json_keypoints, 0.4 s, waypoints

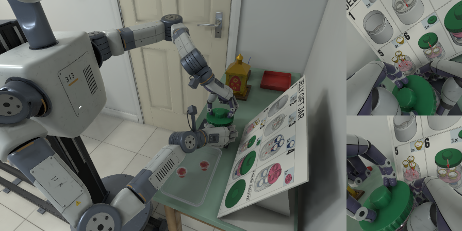R 570 125 48, 3 89 -46, 100 -4 0, 88, tips 15 -8 124, 21 96 125, 4 95 125, -13 90 122, -27 90 109. L 568 141 104, -1 -1 -100, -100 4 1, 53, tips 15 -13 124, 23 -81 126, 6 -80 125, -10 -40 66, -21 -39 60. Base. Camera 568 -510 602, -22 76 -61, 97 22 -8
{"right": {"points": [565.8, 18.7, 102.7, 515.5, 127.2, 47.6, 623.8, 123.1, 47.4], "thumb": [15.0, -7.7, 124.4], "index": [21.3, 96.1, 125.1], "middle": [4.2, 95.3, 125.1], "ring": [-12.9, 90.1, 121.6], "little": [-27.4, 90.4, 108.8]}, "left": {"points": [568.7, 142.0, 224.0, 531.8, 142.8, 104.2, 604.4, 139.8, 103.8], "thumb": [15.2, -12.9, 124.4], "index": [23.2, -80.8, 125.5], "middle": [6.3, -80.3, 125.3], "ring": [-9.9, -40.2, 66.0], "little": [-21.0, -38.7, 60.0]}, "base": [0.0, 0.0, 0.000]}

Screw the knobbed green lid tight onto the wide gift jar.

{"right": {"points": [565.4, 17.9, 102.8, 522.9, 126.7, 47.9, 617.6, 122.5, 48.0], "thumb": [16.6, 29.4, 127.4], "index": [20.7, 73.6, 125.8], "middle": [4.1, 82.9, 124.3], "ring": [-12.8, 87.0, 121.4], "little": [-27.4, 91.1, 108.0]}, "left": {"points": [568.7, 141.4, 222.0, 536.6, 122.8, 102.2, 599.5, 159.8, 101.8], "thumb": [15.0, -12.5, 124.5], "index": [23.2, -80.7, 125.5], "middle": [6.3, -80.2, 125.3], "ring": [-9.9, -41.1, 65.8], "little": [-20.8, -38.6, 60.0]}}
